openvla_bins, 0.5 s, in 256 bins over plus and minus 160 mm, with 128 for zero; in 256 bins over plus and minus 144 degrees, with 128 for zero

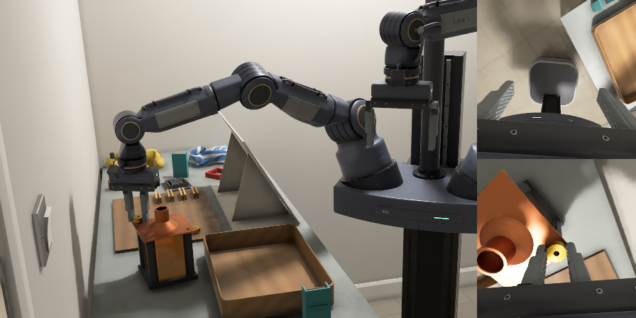R -242 139 1469, 5 95 30, -97 -2 22, 25. L 326 -35 1220, 6 95 30, -91 -7 42, 110. Base. Camera 700, -6 -95 -30

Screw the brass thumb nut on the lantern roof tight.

128 128 128 129 149 135 90 128 128 128 128 128 128 255 128 128 128
